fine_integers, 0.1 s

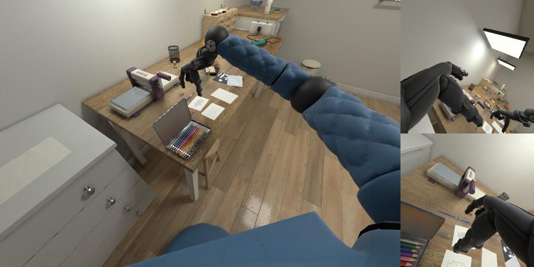R 699 -93 139, -1 0 -100, 84 54 0, 53, tips 17 -3 124, 27 89 124, 6 44 75, -13 40 67. L 493 322 355, 44 -87 -24, -89 -38 -25, 96, tips 17 13 122, 29 -106 124, 6 -107 125, -18 -107 121. Camera 185 -16 464, 62 -14 -78, -22 -98 0
69941,-9329,13857,-15111,-27478,33,5274,1701,-287,12403,2742,8888,12426,560,4386,7481,-1306,3975,6682,49274,32164,35471,16629,-13532,15295,9600,1684,1261,12197,2905,-10594,12350,560,-10686,12460,-1800,-10704,12098

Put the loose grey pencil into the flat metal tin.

69768,-9197,12513,-15097,-27460,47,3997,1701,713,11803,2742,7888,11026,560,4385,7471,-1289,3976,6672,49267,32168,35478,16623,-13551,15301,9600,1683,1260,12197,2905,-10594,12350,560,-10685,12460,-1799,-10705,12098
